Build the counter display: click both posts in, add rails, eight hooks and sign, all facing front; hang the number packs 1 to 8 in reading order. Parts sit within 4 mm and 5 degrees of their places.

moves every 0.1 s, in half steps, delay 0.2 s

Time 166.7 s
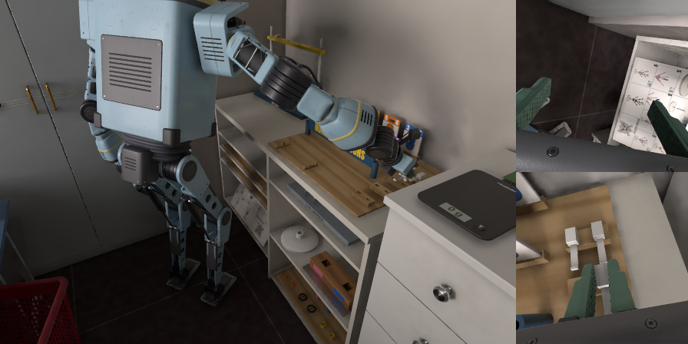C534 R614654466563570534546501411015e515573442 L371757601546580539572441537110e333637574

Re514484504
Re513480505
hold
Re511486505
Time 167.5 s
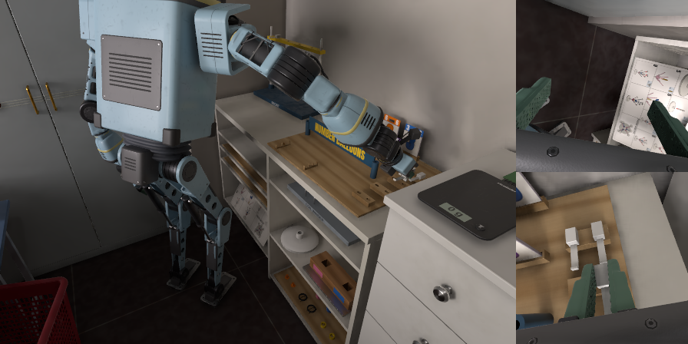C534 R614654466563570534546501411015e521566444 L370757601546580539572441537110e332637574

R498500499e511486507
R499500502502500501500e511486507
R499500502e511488507
R499496504e507486504
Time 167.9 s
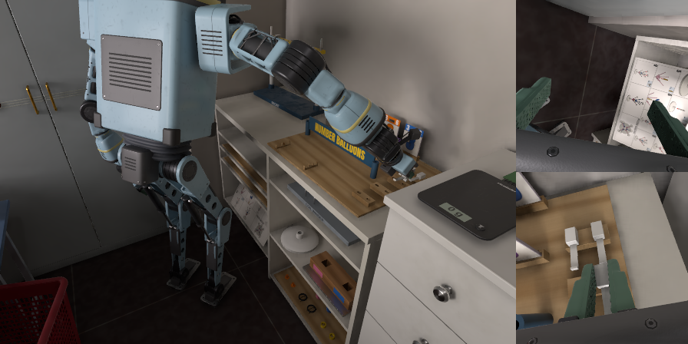C534 R613654466563570534546501411015e523563445 L371757601546580538572441537110e332637574

R494492515
R490484530
R485478542
R481470555
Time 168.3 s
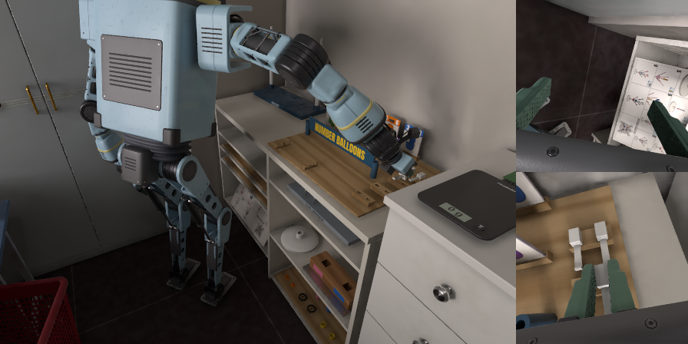C534 R613653468563570534546502411015e524561445 L371757602546580539572441537110e333637574

R478464567
R477460579
R475458587500498500500
R474456590
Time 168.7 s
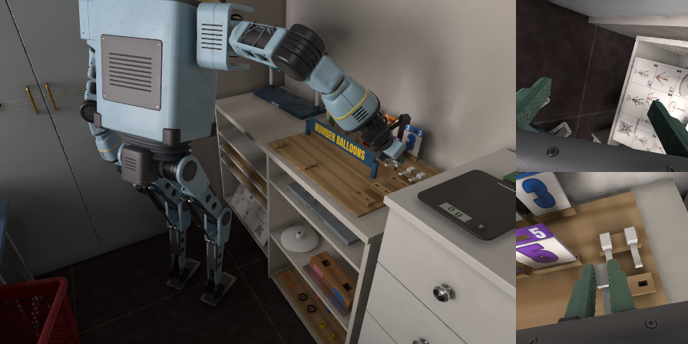C534 R609647479563570534546502411015e522555444 L371757601546580539572441537110e333637574

R476456591
R476458593500498500500
R477462595
R479464596
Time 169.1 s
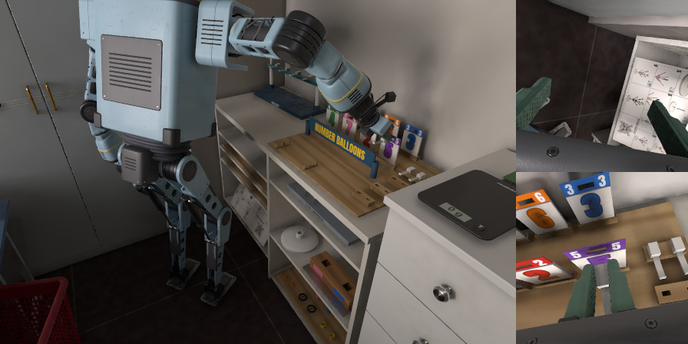C534 R604637499563570534546501411015e522549446 L371757601546580539572441537110e333637574

R481464598
R481466598499498502500
R482468599
R484470599500498500500
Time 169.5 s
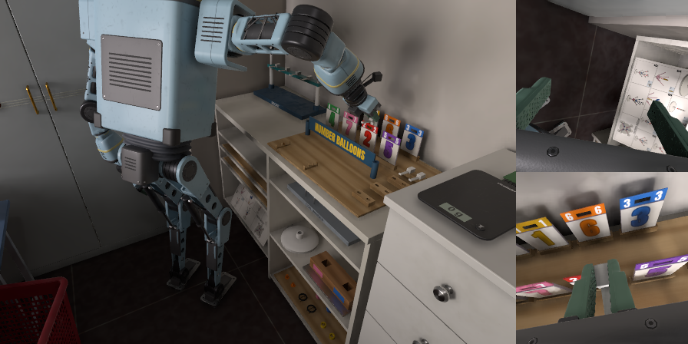C534 R598628523562570535547501412015e530546452 L370757601546580539572441537110e333637574

R484472599
R482472601500498500500
R480472600
R476470599498498499500
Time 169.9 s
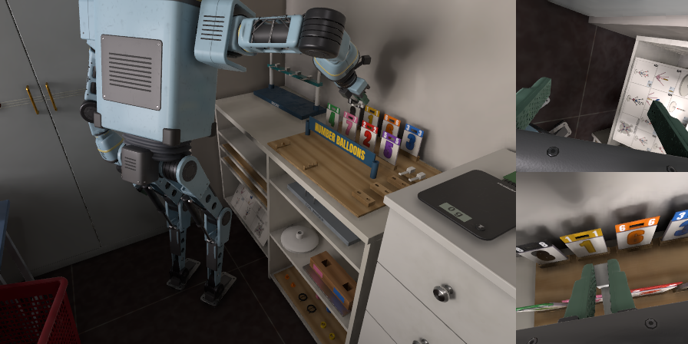C534 R595622542561571535549501413015e538549458 L371757601546580539572441537110e333637574

R473468596
R467468595
R463466594500498500500
R460464591
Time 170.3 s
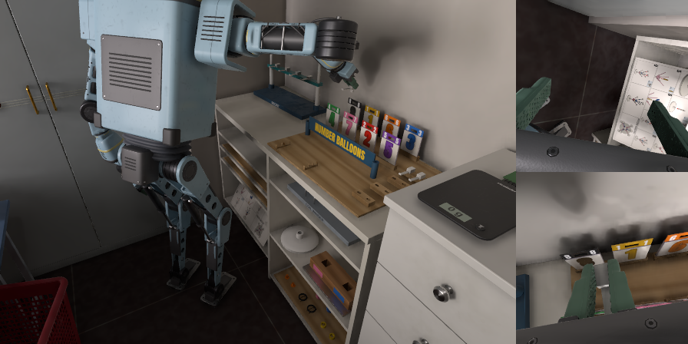C534 R589616564560572535550500413015e549556471 L371757601546580539572441537110e333637574

R455462585
R449460584
R446460581500498500500
R445462583e519516600
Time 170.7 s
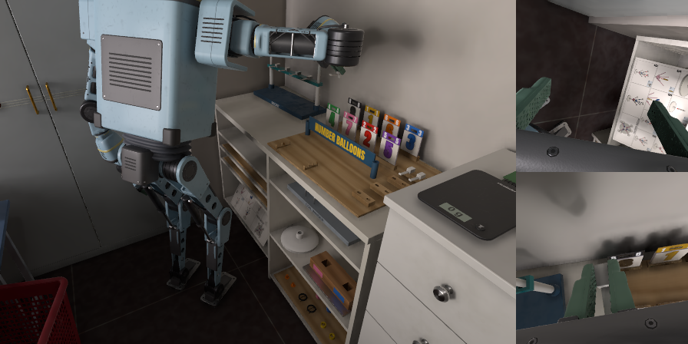C534 R579607586560572535551500414015e560565494 L371757601546580539572441537110e333637574

R445464583
R447466585
R450470588
R454470589
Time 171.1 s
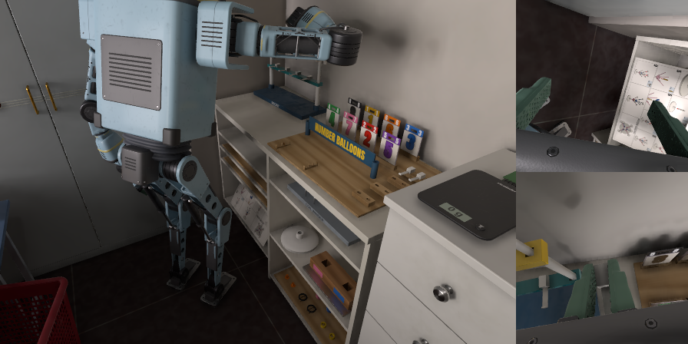C534 R567598604559572536552500414015e563569517 L371757601546580539572441537110e333637574

R454472589500498500500e482494607
R455476592e477488604
R459480595e469490602
R461482595e462492598
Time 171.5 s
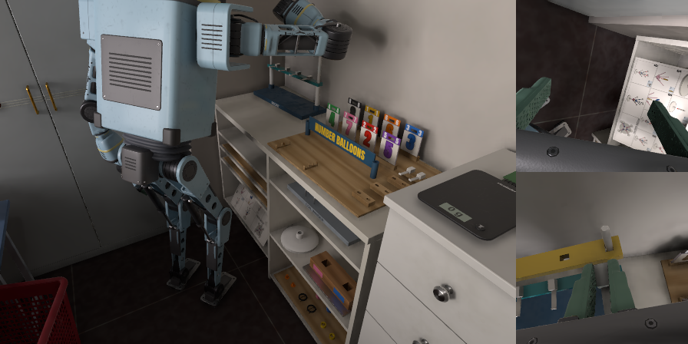C534 R558593621559573536552500415015e560569535 L371757601546580539572441537110e333637574

R462482598e455490594
R463486596e451486586
R463490594e446478581
R467492588502500499500e446480571
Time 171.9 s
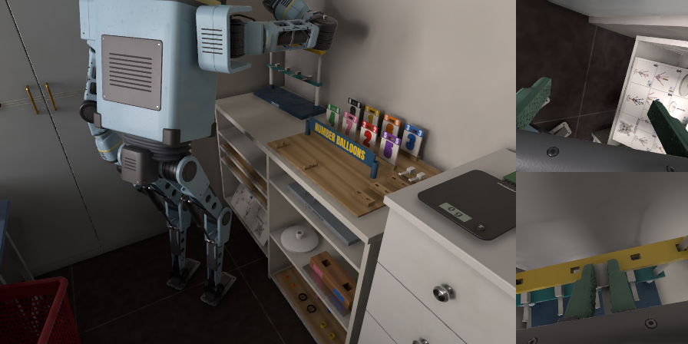C534 R549589643559573535552500415015e552567558 L371757601546580539572441537110e332637574

R472496577e449486561
R478502562
R483504549501498498500
R489512532
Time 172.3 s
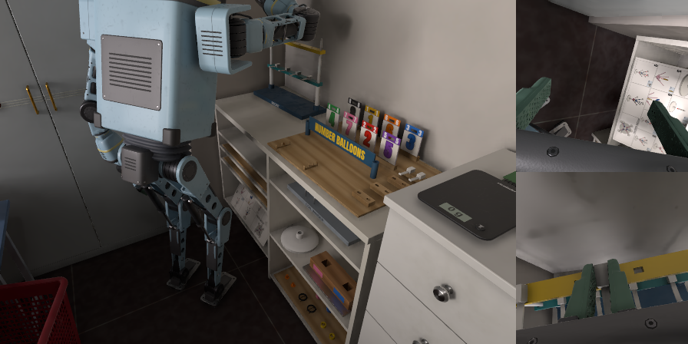C534 R541587662559573535552500414015e540563574 L370757601546580538572441537110e332637574

R494520515
R499518504
R500508500
hold
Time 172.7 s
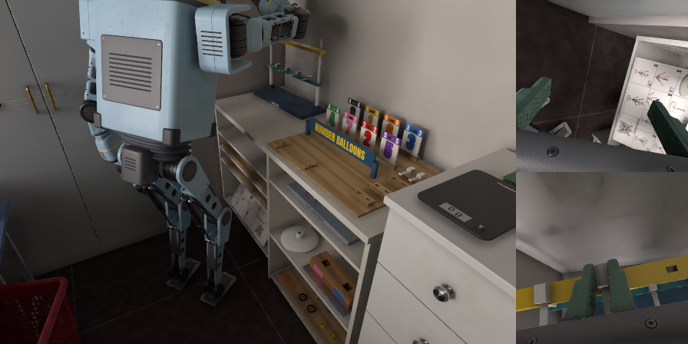C534 R539590669559572536552500415015e534563580 L370757601546580539572441537110e332637574

hold
R500504500
R501508498
R501508498
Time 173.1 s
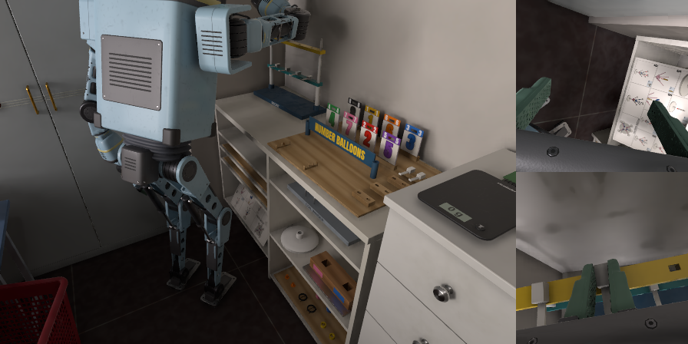C534 R539591670559572536552500415015e534564580 L370757601546580539572441537110e332637574

R500506500
R498504499
R496506499
R496506499499500502500
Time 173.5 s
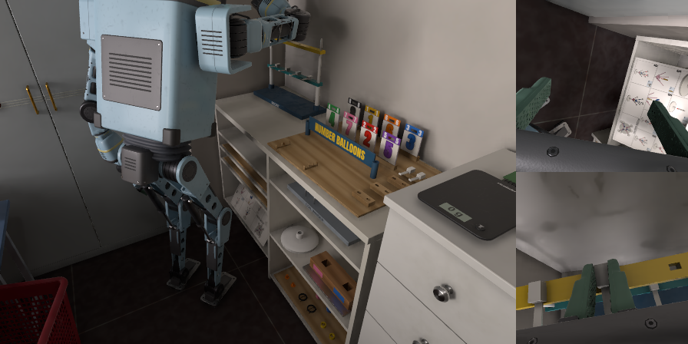C534 R539592669559572536552500415015e534565579 L370757601546580539572441537110e332637574

R498502499
R500504500
R502510501
R502514501
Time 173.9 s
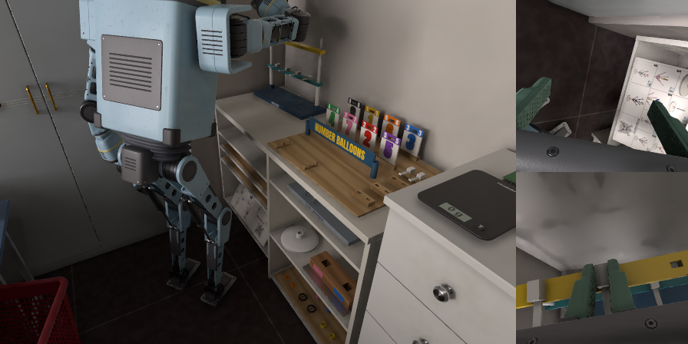C534 R538593669559572536552500415015e534565579 L371757601546580539572441537110e332637574

R502512501
R500508500
hold
hold
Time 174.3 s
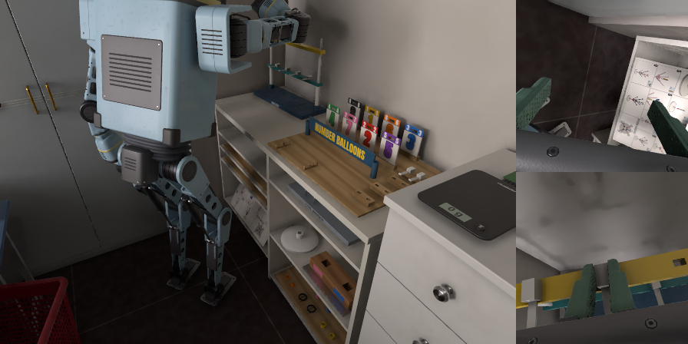C534 R538595669559572536552500415015e534566579 L371757601546580539572441537110e332637574

hold
R500504500500498500515
hold
hold
hold
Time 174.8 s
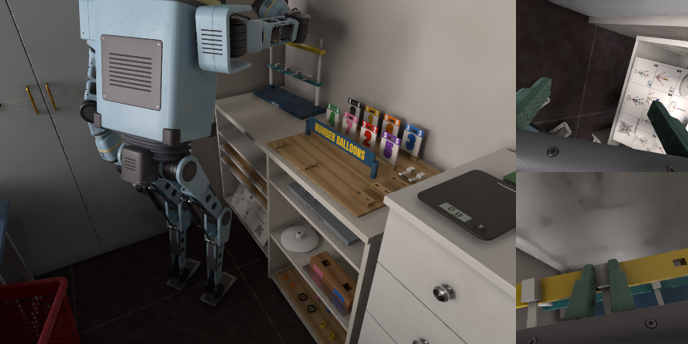C534 R538595669559572537553500415022e535567579 L370757601546580539572441537110e332637574

R497496497
R489486493
R484478490
R481476485
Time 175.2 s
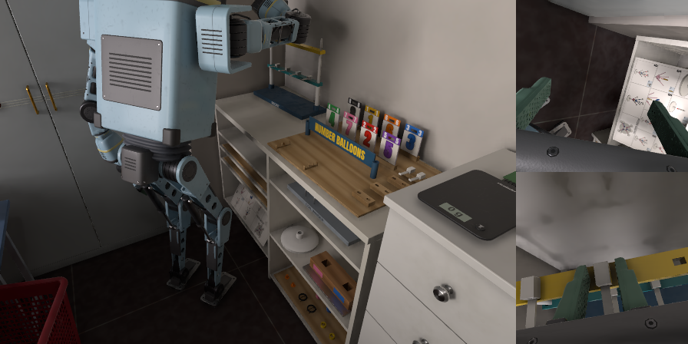C534 R538595669559572537553500415030e535567579 L371757601546580539572441537110e332637574

R489482479
R502492468
R516504455499502502500e533500467
R527508443
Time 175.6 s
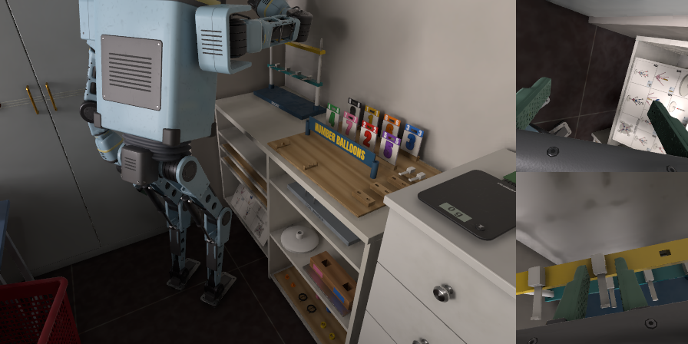C534 R535590664559572537553500415030e537565576 L370757601546580539572441537110e332637574

R535510431
R540514419
R544518410
R547518407500502500500e550508410
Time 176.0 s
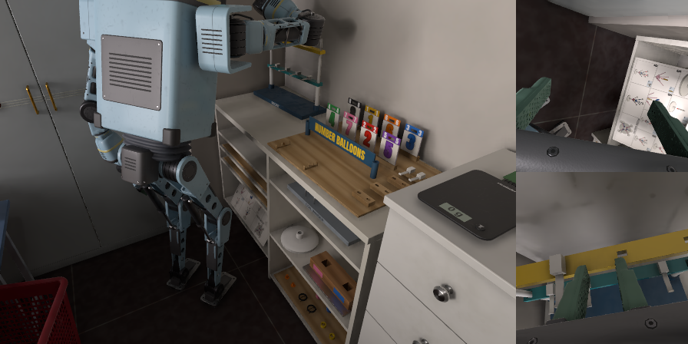C534 R541592651559572537553501415030e545566568 L370757601546580539572441537110e332637574

R549518407e545504406
R549518409e540504401
R549524409e533506397
R550524410e526502393
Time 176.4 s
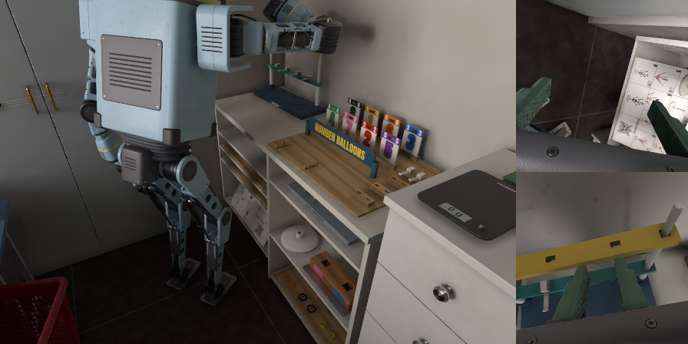C534 R551596630559572537552501415030e556569548 L371757601546580539572441537110e333637574

R552526410500502500500e518500391
R554530411e510498391
R556530413e502496389
R555536415500500500500e495490391
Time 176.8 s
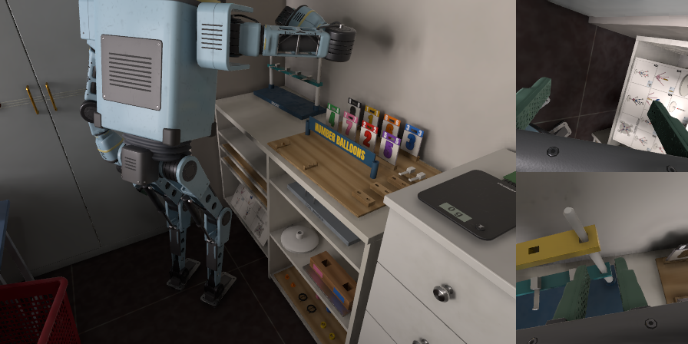C534 R562601610560572536551501414030e562569525 L370757601546580539572441537110e333637574

R556538420e489486394
R556540422e482482402
R554540419
R549544416
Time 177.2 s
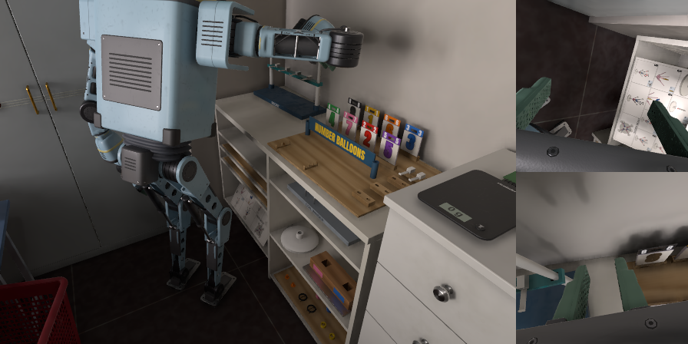C534 R576610590560571537551501414030e560566495 L371757602546580539572441537110e332637574

R544538410501500498500
R539534407
R535532406
R532532403
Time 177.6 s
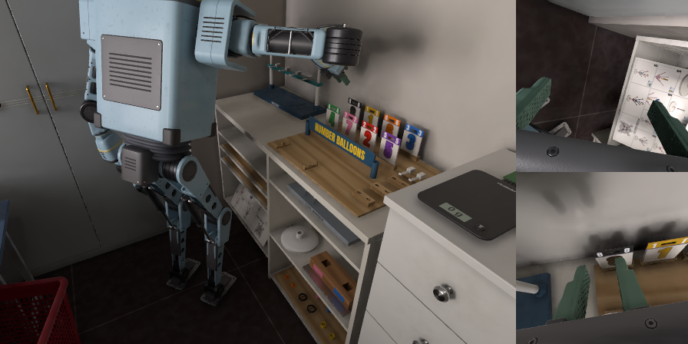C534 R585618573561571537551501414030e555562481 L371757601546580539572441537110e333637574

R526530401500502500500e453468436
R524528401e453472444
R522526400e452470448
R521524398e451472452
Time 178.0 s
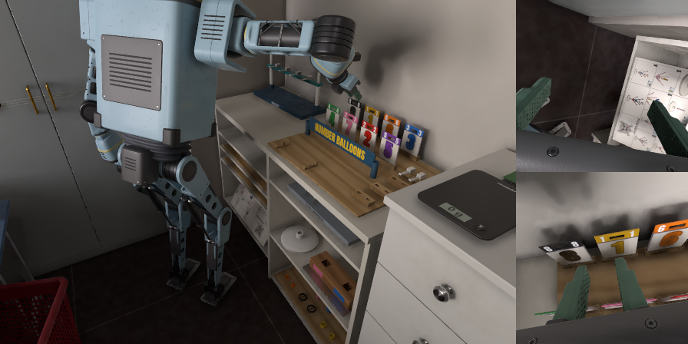C534 R592625552561570536550501414030e545554466 L371757601546580539572441537110e332637574

R519526397
R519528397
R521528398
R524528399500502500500
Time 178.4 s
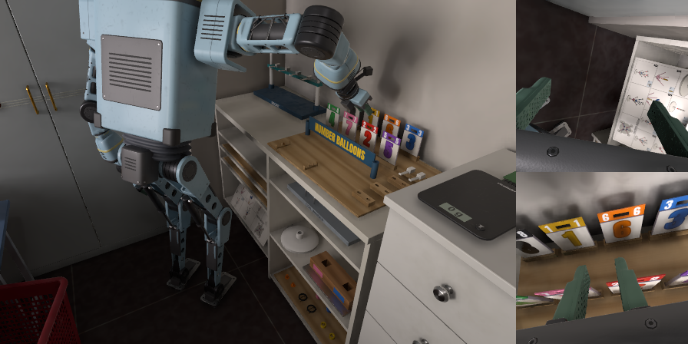C534 R596630529561570536550501414030e535548455 L370757601546580539572441537110e333637574

R526530399
R528532402
R534534403500502500500
R541538407
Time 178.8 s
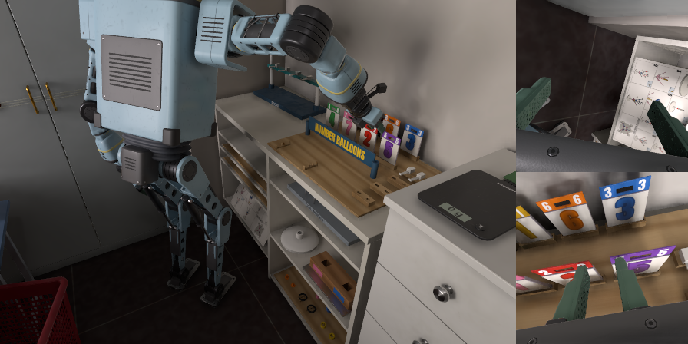C534 R602637507562570536549501413030e527547449 L370757601546580539572441537110e333637574

R545540417500504500500
R547542430
R547542448
R544540466498502499500
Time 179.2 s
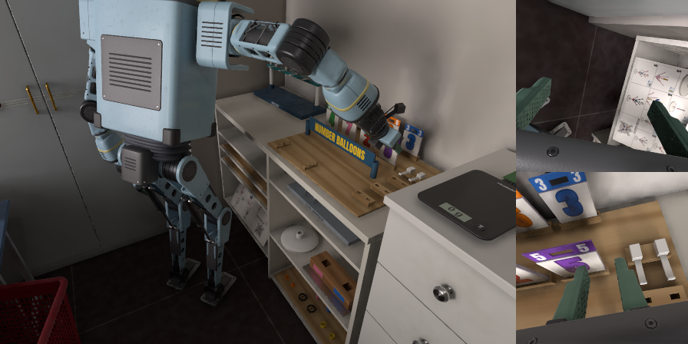C534 R611645487563569535548502412030e525553446 L371757601546580539572441537110e333637574

R537534487
R527526501
R517516505
R507508504
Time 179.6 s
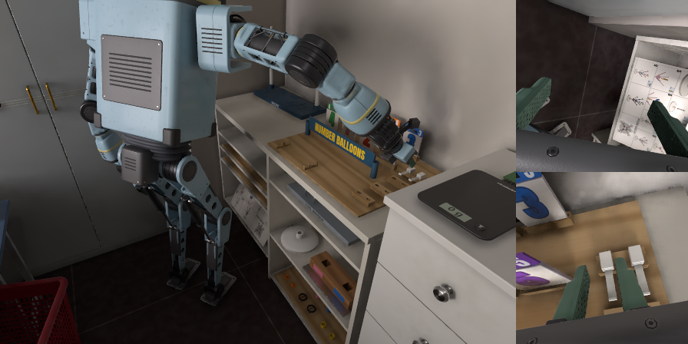C534 R620654481563569535547501412030e530562450 L371757601546580539572441537110e333637574

hold
hold
R506510502500502500500
R514518504
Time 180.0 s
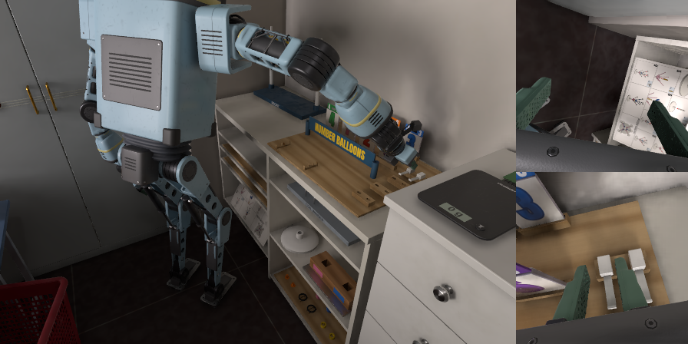C534 R621656482563570534547501412030e532565451 L370757601546580539572441537110e332637574

R515520504500502500500
R514516504
R511512505
R509510504
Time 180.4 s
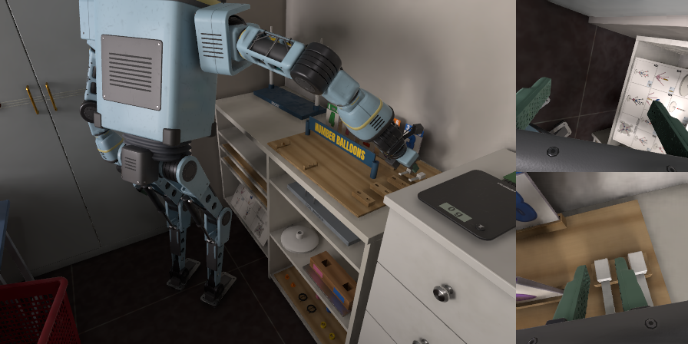C534 R624660483564570534546501411030e534568454 L371757601546580539572441537110e333637574

hold
hold
R499500502
hold
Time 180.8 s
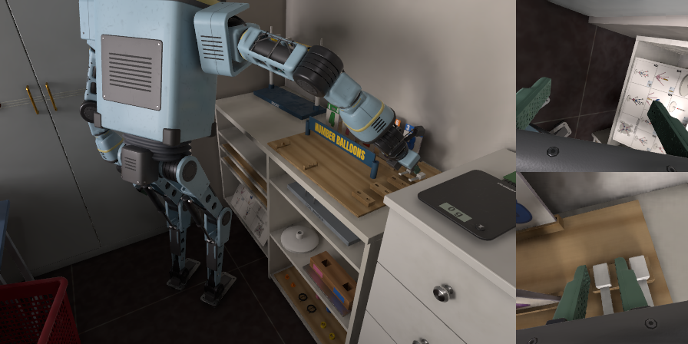C534 R625661483564570533545501411030e536570455 L371757601546580539572441537110e332637574

hold
hold
R500500500500500500470
hold
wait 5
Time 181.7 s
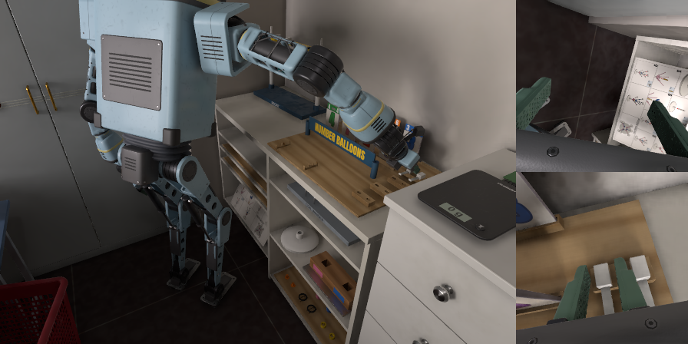C534 R625661484564570533545501411022e536570455 L371757601546580539572441537110e333637574

hold
R500496500
R500490500
R500486500
R500482500
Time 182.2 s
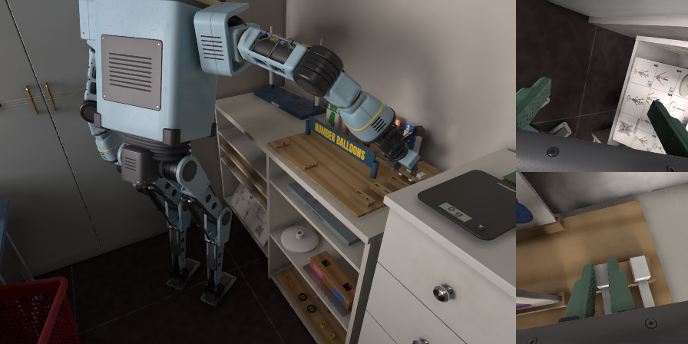C534 R625661484564570534545501411015e536570455 L371757601546580539572441537110e333637574

R498480499
R498476499
R501480498
hold
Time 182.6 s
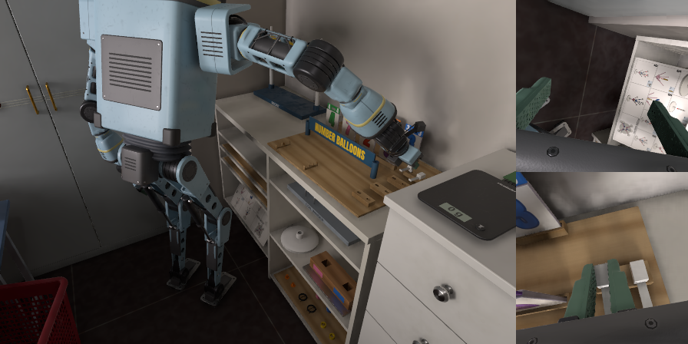C534 R625657484563570533545501411015e535566454 L371757601546580539572441537110e333637574

hold
R500500500
hold
R501494502
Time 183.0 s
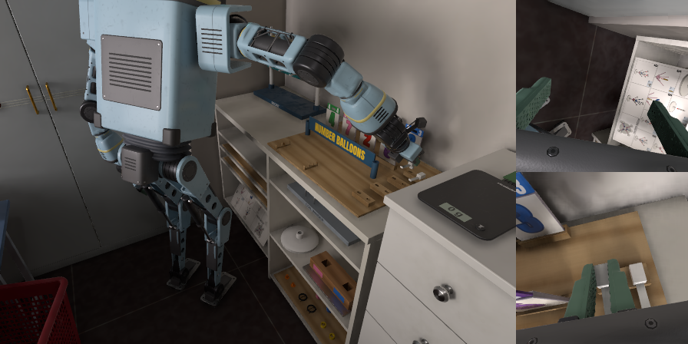C534 R625654483564570533545501411015e535564454 L370757601546580539572441537110e332637574

R503482505
R504468509
R504456516500498500500
R504444526
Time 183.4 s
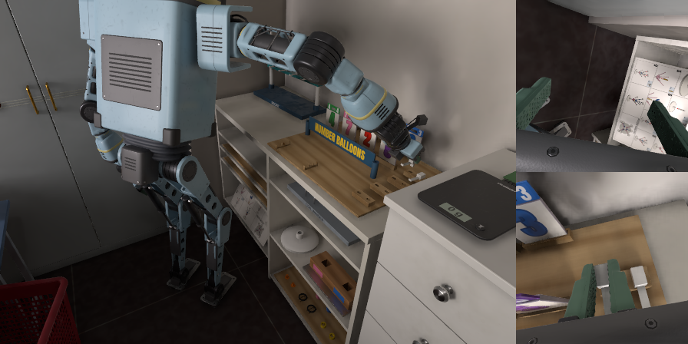C534 R626650484564570533545501411015e536560454 L371757601546580539572441537110e333637574

R500434539
R494430554502498501500
R488434569
R483442582
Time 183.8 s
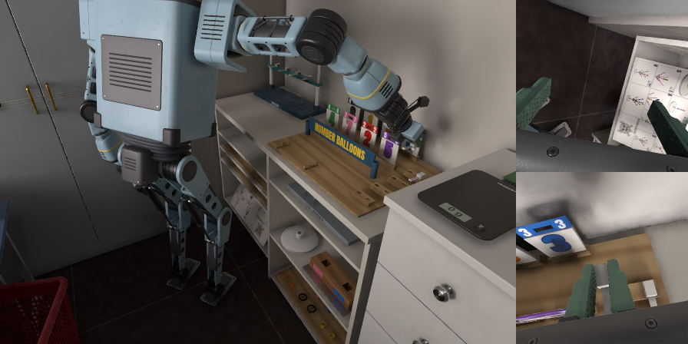C534 R626638491563570534546501411015e536550456 L371757601546580539572441537110e333637574

R477452589
R472462592
R467470593
R465476596
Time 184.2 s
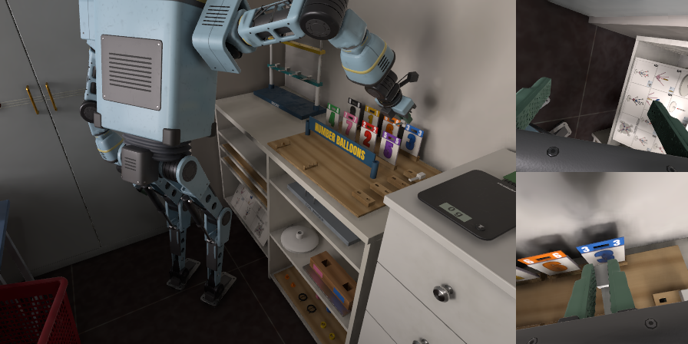C534 R621625512563570535547501412015e538535463 L370757601546580539572441537110e332637574

R465480596e518480534
R461482595e519484536
R459480595501500502500e519492530
R457476592
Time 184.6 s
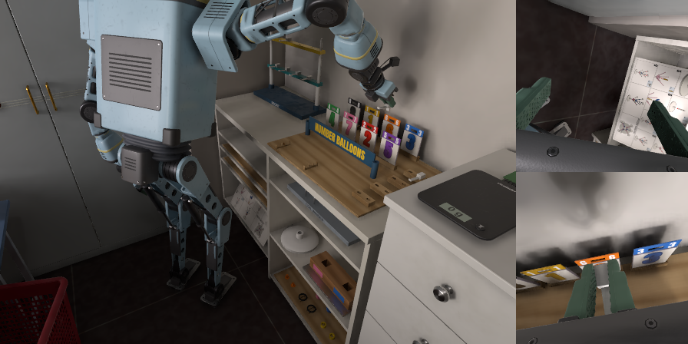C534 R612620533563570535548501412015e542531470 L371757601546580539572441537110e332637574

R456474590499498502500
R452476589
R450472588
R447470585499498502500
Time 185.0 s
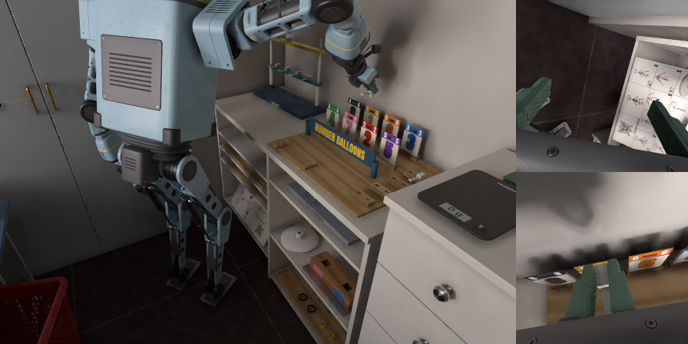C534 R604615551561571535548502412015e545531474 L370757601546580539572441537110e333637574

R443468582
R443468576498498501500e529550524
R448470565498496501500
R452472558
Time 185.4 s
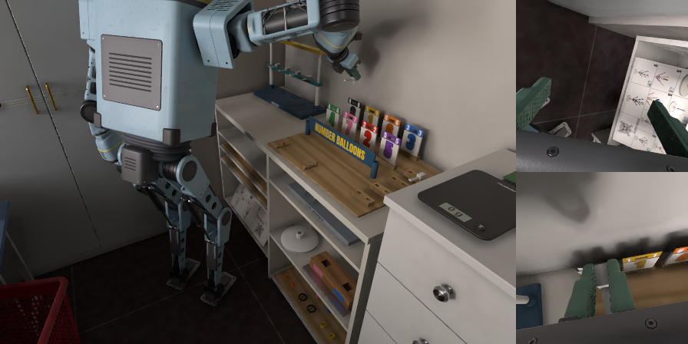C534 R590608571560572535549501413015e552541481 L371757601546580539572441537110e333637574

R463476548
R475484533499500502500e513660528
R478488527
R475486531
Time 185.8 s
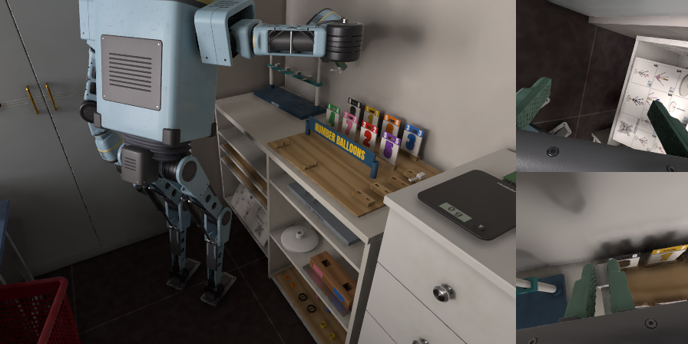C534 R581603581558573535551501414015e557559484 L370757601546580539572441537110e332637574

R475486533500498500500
R470482544
R459476564500498500500
R450470582498498499500
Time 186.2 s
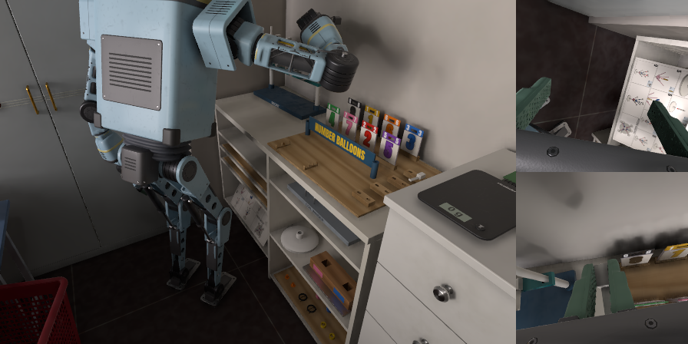C534 R576600587557574536552501414015e557582494 L370757601546580539572441537110e332637574

R450470590
R451472593501498498500e490508626
R455474594e490486611
R461474595e483482605
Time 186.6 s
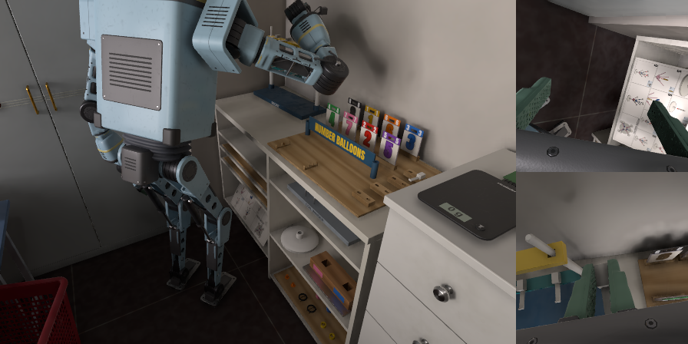C534 R564594608557574536553500415015e556593527 L371757601546580539572441537110e332637574

R466478597502500499500
R468482597
R468484597502500499500
R470486589503500497500
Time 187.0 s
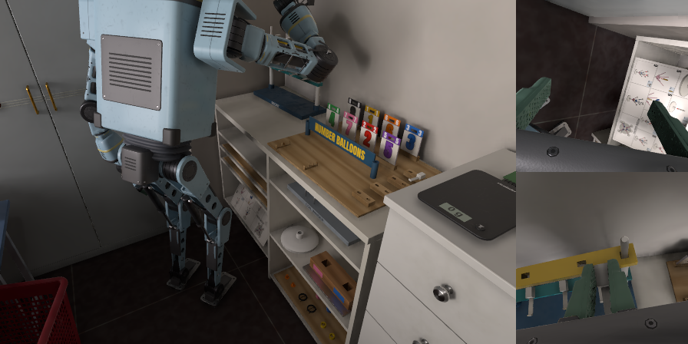C534 R558589626557574536553500415015e553590544 L370757601546580539572441537110e333637574

R475492580
R481498565
R485506550
R489512534
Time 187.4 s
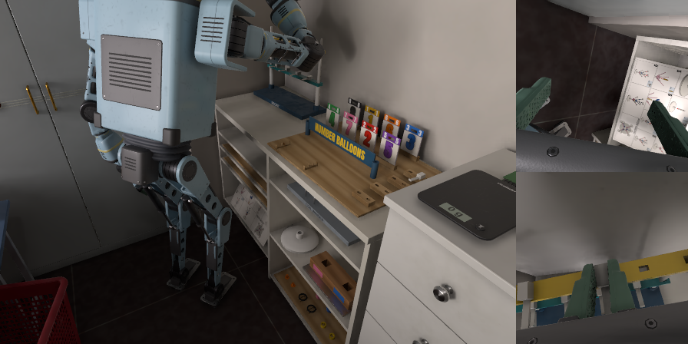C534 R552587645558573536552500415015e544587562 L370757601546580539572441537110e333637574

R496520515
R499518504
R500510500
R500502500
